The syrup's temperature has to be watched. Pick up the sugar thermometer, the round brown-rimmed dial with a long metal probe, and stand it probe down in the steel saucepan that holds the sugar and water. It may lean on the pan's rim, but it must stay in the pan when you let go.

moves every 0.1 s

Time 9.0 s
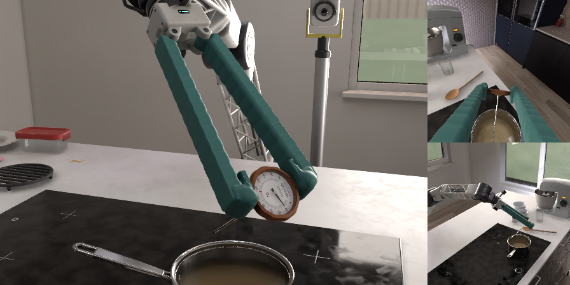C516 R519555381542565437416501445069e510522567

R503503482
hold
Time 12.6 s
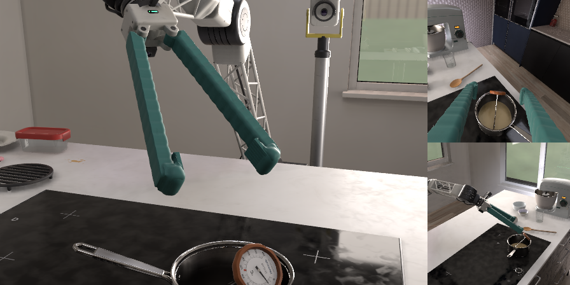C516 R504554401541564435416500446130e508507587

hold
hold
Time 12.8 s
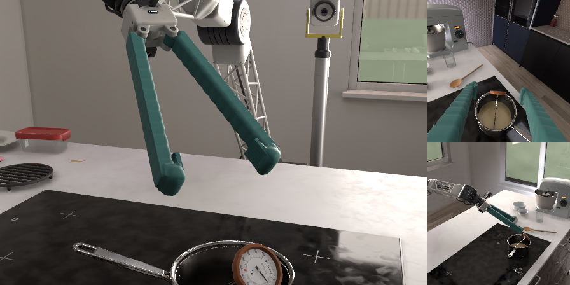C516 R504554401541564435416500446130e508507587

hold
hold
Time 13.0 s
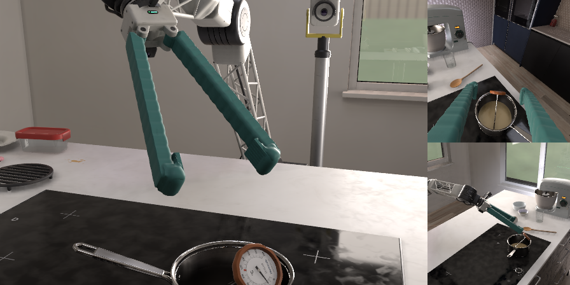C516 R504554401541564435416500446130e508507587

hold
hold
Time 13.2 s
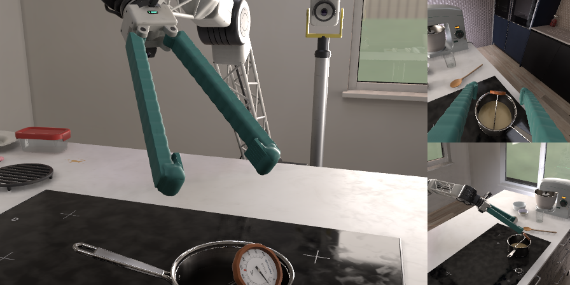C516 R504554401541564435416500446130e508507587

done
